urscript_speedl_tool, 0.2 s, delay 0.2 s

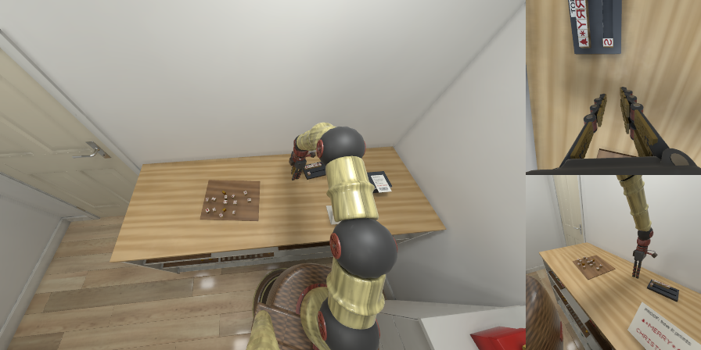R 192 911 596, 1 100 0, 29 0 -96, 28. Base. Camera 1833, 0 84 55, 100 0 0

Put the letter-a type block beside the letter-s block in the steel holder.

speedl(in_tool([-0.273, 0.013, -0.002, 0.02, 0.00, -0.04]), a=5)
rq_move(200)
set_base([0.000, 0.000, 0.00])
